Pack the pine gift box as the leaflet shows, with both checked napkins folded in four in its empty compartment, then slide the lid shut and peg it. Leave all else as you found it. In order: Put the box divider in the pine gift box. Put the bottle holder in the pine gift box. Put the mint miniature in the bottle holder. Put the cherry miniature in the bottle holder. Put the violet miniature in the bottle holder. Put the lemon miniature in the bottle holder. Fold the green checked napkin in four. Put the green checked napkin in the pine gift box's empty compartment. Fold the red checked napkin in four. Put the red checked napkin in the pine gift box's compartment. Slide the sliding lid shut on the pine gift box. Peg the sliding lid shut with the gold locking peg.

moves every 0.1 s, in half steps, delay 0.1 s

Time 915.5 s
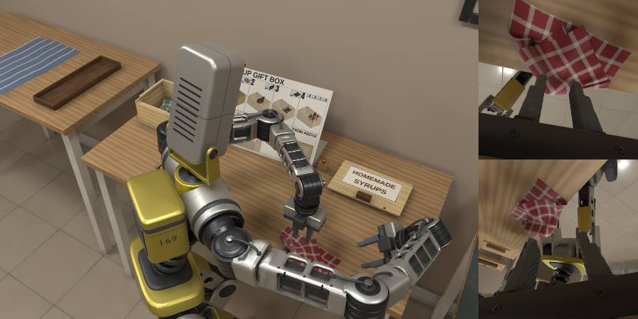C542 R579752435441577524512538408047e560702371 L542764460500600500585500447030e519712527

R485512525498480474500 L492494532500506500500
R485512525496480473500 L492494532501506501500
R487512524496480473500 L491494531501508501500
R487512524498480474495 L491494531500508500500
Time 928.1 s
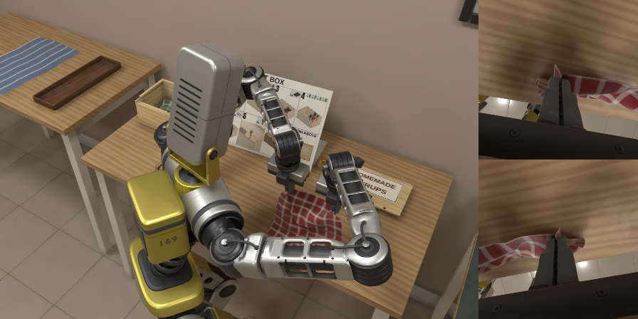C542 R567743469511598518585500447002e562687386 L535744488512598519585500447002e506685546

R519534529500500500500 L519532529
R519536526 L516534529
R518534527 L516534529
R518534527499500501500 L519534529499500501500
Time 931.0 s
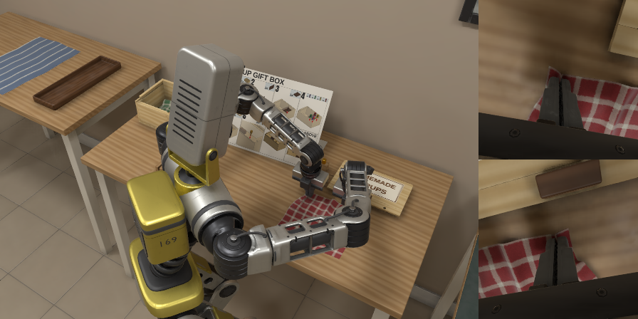C542 R588784503510598515585500447002e565712427 L557784522509598515584500446002e500709559

R504504496500500500508 L496504504500500500508
R507504496 L494504506
R507506496499500501505 L493504504499498501505
R507506496 L493504504
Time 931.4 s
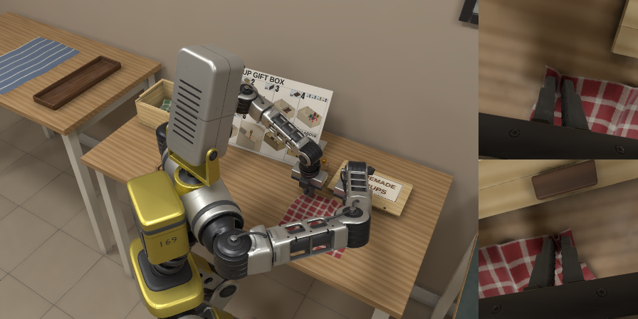C542 R589784503510598515585500447010e565712427 L557784523510598515584500446011e500709560

R506506497500500500506 L494504503500500500505
R504506496 L494504503
R506506494500500500505 L493504504500500500505
R507506496 L494504506
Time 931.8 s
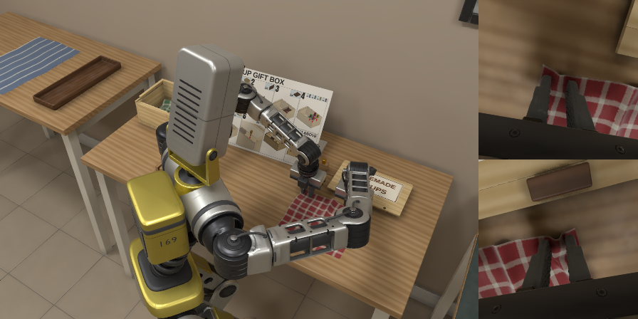C542 R590784502509598515585500447024e565712427 L555784523510598515584500446024e499709561

R507506496499500501505 L494504506500500500505
R506506494 L493504504
R506506494500500500506 L491504505499500501505
R507506493 L491504505
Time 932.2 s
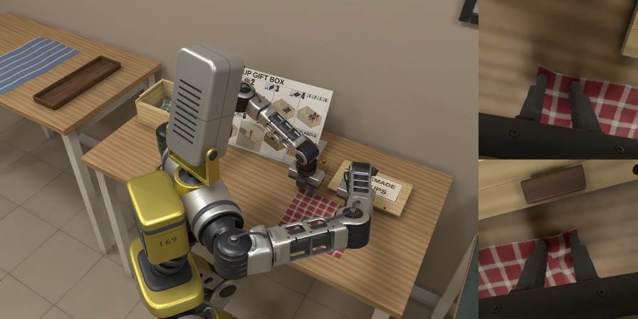C542 R591784502509598515585500447034e565712427 L554784524510598515584500446033e498709562

R509506495 L493504504
hold
R504506496 L497504503
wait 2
R504494493 L496492501
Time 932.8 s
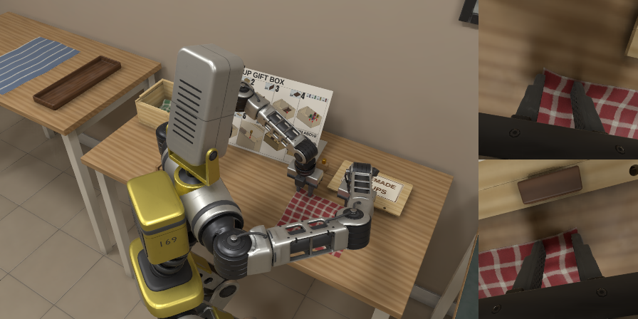C542 R592784501509598515585501447034e565712426 L553784525510599514584499446033e497709563

R503482492 L496480501
R499472496e503476494 L499470499
R496470498500502500500 L496472496501502501500
R493474493499514501500 L493476493501514501500
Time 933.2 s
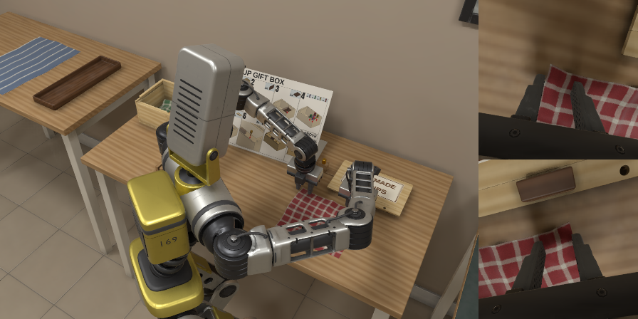C542 R592781500509598515585500447035e566710425 L553780525509599514584500446034e496707563

R492480486498528504500 L489480488500528503500
R490482484498534504500 L486480488498534504500
R490482484498534504504 L486482488498534504505
R490480484498534504500 L485482490498534504500
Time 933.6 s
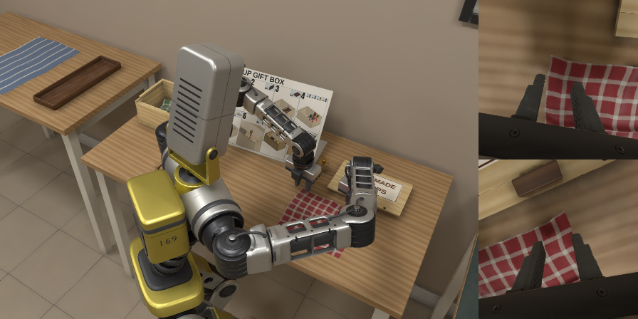C542 R590776498510599513574501433035e566706423 L551776522510599513574501433034e495705564

R490482484498534504500 L483482491500534506500e491484505
R489482486498534504497 L483482488500534506497
R489482486498534504500 L483482488498534504500
R490480484498534504500 L483482488498534504500
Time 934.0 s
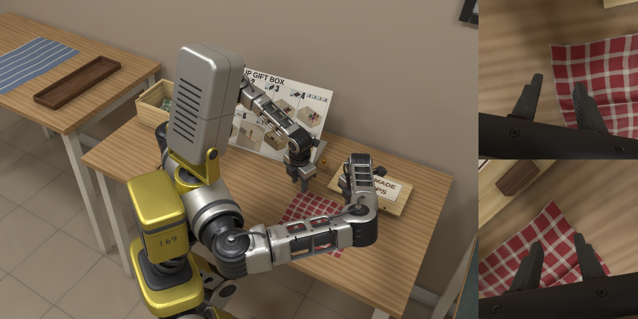C542 R588772494510599509554503416035e566702421 L547772520509599510554503416036e493702565

R490480484500534506500 L483482488498534504500
R489482483500534506500 L483482488498534504500
R491482481498534504500 L483482488498534504500
R490480484498534504505 L485482490500534506505
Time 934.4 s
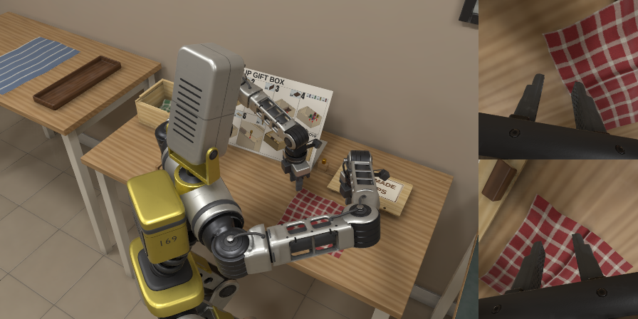C542 R586767491508599507531504405036e567699418 L543767518508599506530503405036e491700567

R490482484498534504500 L486480488500534506500
R490482484498534504500 L485480487500534503497e497486500
R489482486500534503500 L483482488498534504500
R488482484498534504500 L482482490498534504500
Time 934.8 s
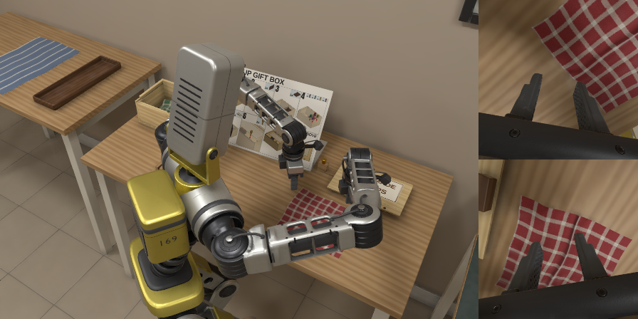C542 R584763487506600504505503400041e567696415 L540763515507600504504504400041e490698567

R488482484498534504500 L483482488498534504500
R489480486500534506500 L483482488498534504500
R489482486500534506503 L483482488500534506500
R490482487498534504500 L483482488500534506500
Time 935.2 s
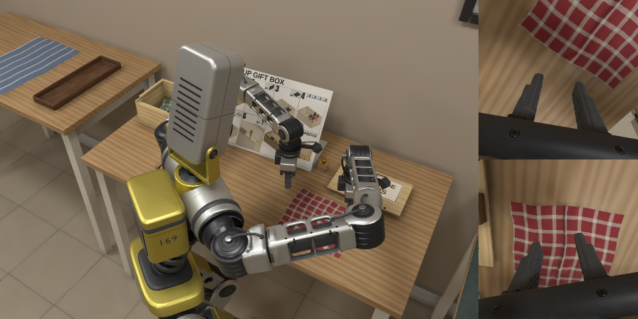C542 R581759484504600502479503402041e566694413 L536759512504600501478502402038e489697568

R490482487498534504497e496482490 L483480488498534504505
R489482486498534504500 L483482488498532504500
R489484486498532504500 L485484490500530503497e500488497
R495490491500518503500 L492490494500520503500
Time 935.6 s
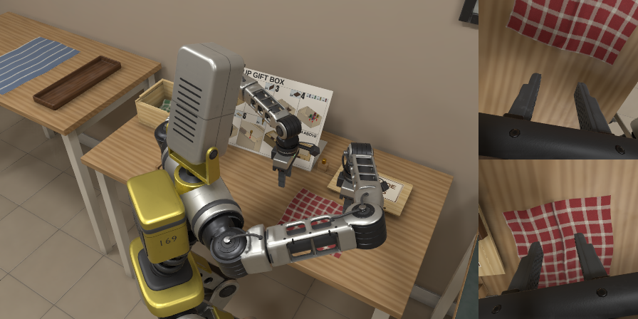C542 R579755481501600500454501411041e566690410 L533755510501600500454501411043e489696567

R499496496500506500500 L497496497
R500500500
hold
hold
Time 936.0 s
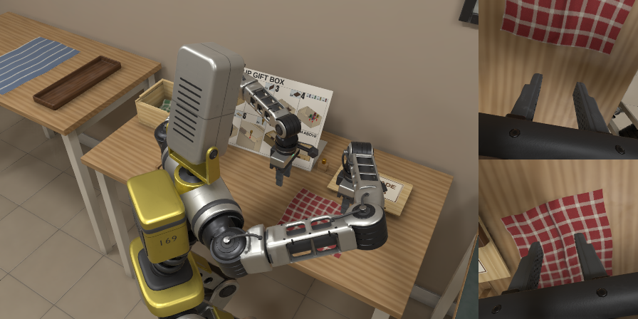C542 R578754480500600500447500415041e566689409 L531754509500600500447500415040e489694567

hold
R504526502 L509526495
R510550502500498500500 L519552491
R514560500 L524562491500498500500
R513558502500498500500 L524558491
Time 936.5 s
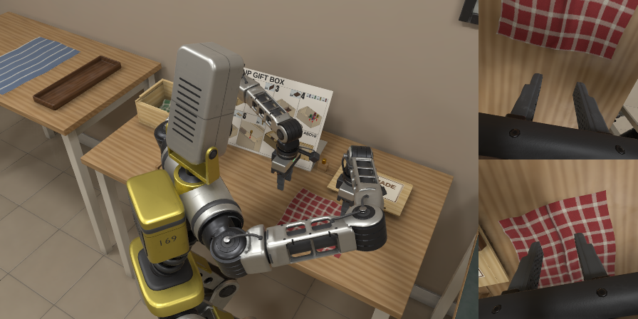C542 R579759480500600500447500415041e566692410 L533759508500600500447500415040e491697566

R510558502500498500500 L521558491500498500500
R510560502500498500500 L521560491500498500500e522524485
R511560500 L521560491
R510558502500498500500 L519554493500498497500
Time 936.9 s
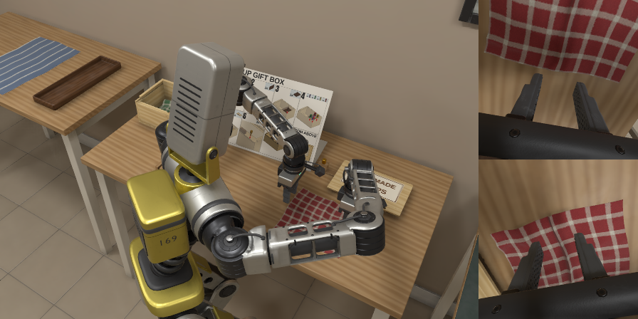C542 R582772480500600500448500414041e567699412 L538772506499600500448500415040e496704563

R504546502 L510542496
R501532501 L504530499
R500524500 L501526501
R499522499 L500524503
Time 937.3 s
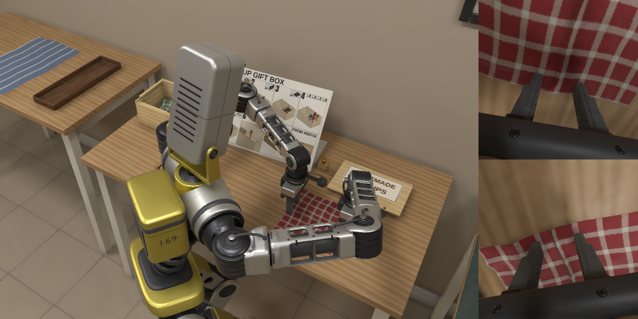C542 R583782480500600500449500414041e568705414 L541782505500600500449500414040e499709561

R499514499 L499514501
hold
hold
R499506499500500500494 L500506500501500501494
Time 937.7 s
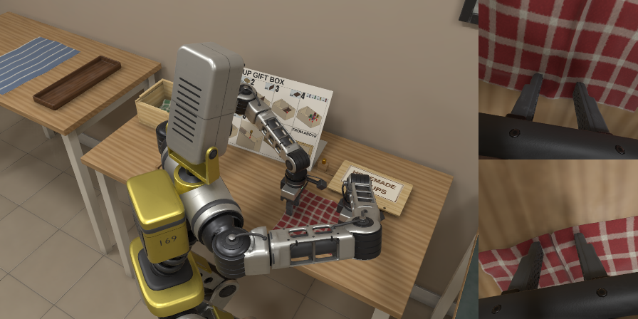C542 R583784480500600500449500414041e568706414 L541784505501600500449500414040e499710561

hold
hold
hold
R501506499501500501495 L500506503500500500496
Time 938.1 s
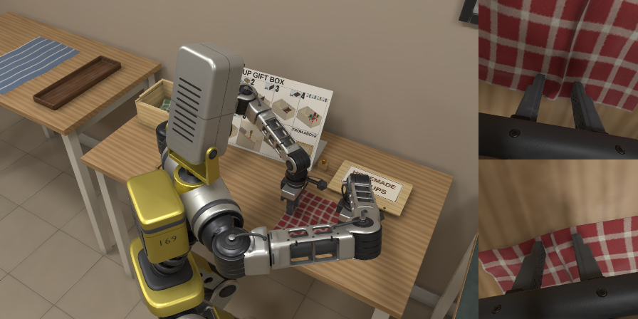C542 R583784480501600500449500414035e568706414 L541784505500600500449500414034e499710560

hold
hold
hold
R500506500500500500495 L500506503500500500494
hold
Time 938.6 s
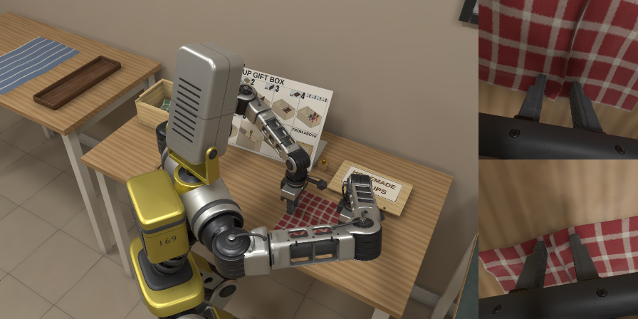C542 R583784480500600501449501414030e568706413 L541784505500600500449500414030e499710561

hold
hold
R500506500499500501494 L499506501501500501495
hold
